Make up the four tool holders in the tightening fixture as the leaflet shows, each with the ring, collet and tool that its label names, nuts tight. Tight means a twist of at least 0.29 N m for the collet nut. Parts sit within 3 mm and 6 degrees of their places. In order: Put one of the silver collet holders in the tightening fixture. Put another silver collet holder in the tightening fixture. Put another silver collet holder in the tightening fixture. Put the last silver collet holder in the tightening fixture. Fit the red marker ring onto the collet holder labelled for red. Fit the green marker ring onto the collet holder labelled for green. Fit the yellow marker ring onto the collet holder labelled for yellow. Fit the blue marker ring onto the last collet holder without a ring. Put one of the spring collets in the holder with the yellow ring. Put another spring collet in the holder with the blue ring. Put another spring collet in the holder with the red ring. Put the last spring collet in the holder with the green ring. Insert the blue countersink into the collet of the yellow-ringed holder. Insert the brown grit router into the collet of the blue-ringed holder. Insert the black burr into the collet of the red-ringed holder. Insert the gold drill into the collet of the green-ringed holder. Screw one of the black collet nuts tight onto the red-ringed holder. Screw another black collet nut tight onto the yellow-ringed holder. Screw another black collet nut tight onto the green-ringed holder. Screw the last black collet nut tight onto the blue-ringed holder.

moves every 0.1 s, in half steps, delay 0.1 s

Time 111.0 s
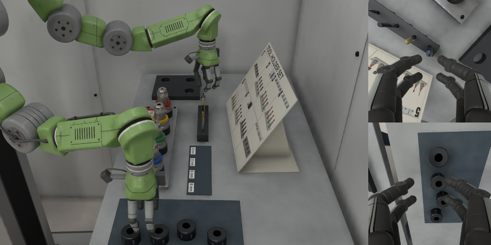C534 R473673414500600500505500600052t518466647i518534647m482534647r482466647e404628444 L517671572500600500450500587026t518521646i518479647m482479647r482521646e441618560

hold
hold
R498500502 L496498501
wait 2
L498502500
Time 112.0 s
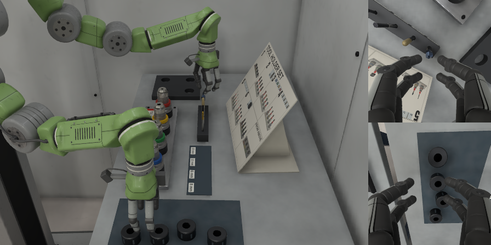C534 R473674414500600500505500600052t518466647i518534647m482534647r482466647e404628444 L517675572500600500450500586026t518521646i518479647m482479647r482521646e441620560

L500540498t500496500i500505500m500505500r500496500
L498536498t500496500i500505500m500505500r500496500
L498522500t500496500i500506500m500505500r500496500
Lt500496500i500506500m500505500r500496500
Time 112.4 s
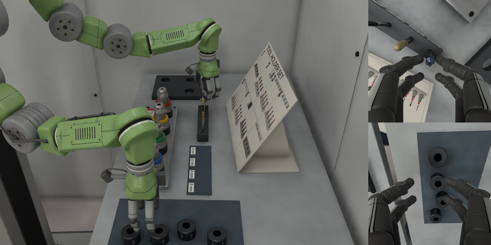C534 R473674414500600500505500600052t518466647i518534647m482534647r482466647e404628444 L517683572499600500450500586019t518517646i518483647m482483647r482518646e441621560

L498500500t500496500i500506500m500505500r500496500
Lt500501500i500501499m500505500r500496500
Lt500501500i500500499m500505500r500496500
Lm500505500r500496500
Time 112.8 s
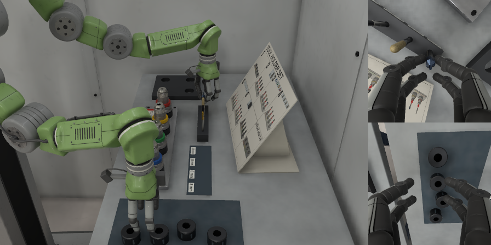C534 R473674414500600500505500600052t518466647i518534647m482534647r482466647e404628444 L517684572500600500450500586013t518515647i518486647m482488647r482513646e441622560

Lm500506500r500496500
Lr500495500
Lr500495500
Lr500495500
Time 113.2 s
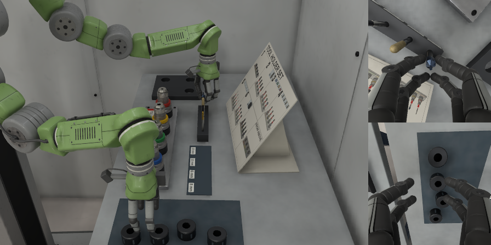C534 R473674414500600500505500600052t518466647i518534647m482534647r482466647e404628444 L517684572500600500450500586015t518516647i518485647m482494647r482509647e441622560

Lt500495498i500507497m500508496r500494497
Lt500490496i500514494m500515492r500488493
L498494500t500490496r500488493
L498476500m500514493
